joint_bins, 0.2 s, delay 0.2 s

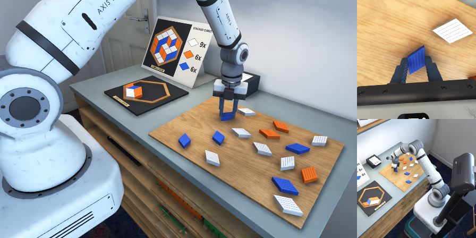R joints 2 50 94 0 36 -31, 637 -20 29, 0 0 -100, 49 -87 0, 34. Torso joints 530. Base. Camera 36 -431 466, 55 63 -54, 74 -67 -2

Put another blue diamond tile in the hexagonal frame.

128 126 129 128 129 128 70 128 128 128 128
